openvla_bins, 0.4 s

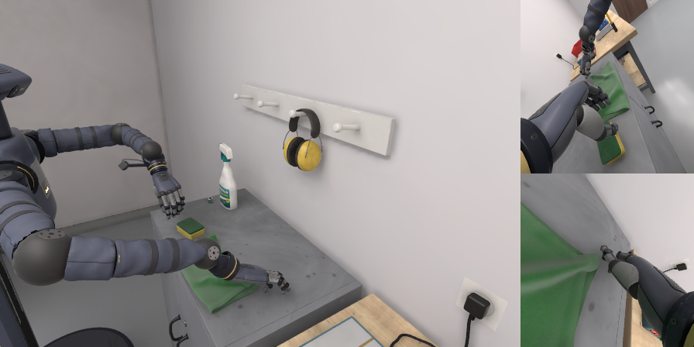R -7 345 812, 20 96 22, 86 -28 43, 0, tips 65 96 80, 23 80 105, 4 126 114, -16 128 108, -36 101 95. L -318 131 1020, 7 95 30, -60 -20 77, 41, tips 15 -19 124, 21 -75 125, 4 -74 126, -12 -75 122, -27 -77 109. Camera 645, 0 -92 -39

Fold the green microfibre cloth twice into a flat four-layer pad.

127 114 122 133 115 130 0 128 128 128 128 128 128 128 130 128 128 130 127 128 128 128 128 128 128 128 128 128 108 128 128 128 128 128 128 128 128 128 128 128 128 128 128 128
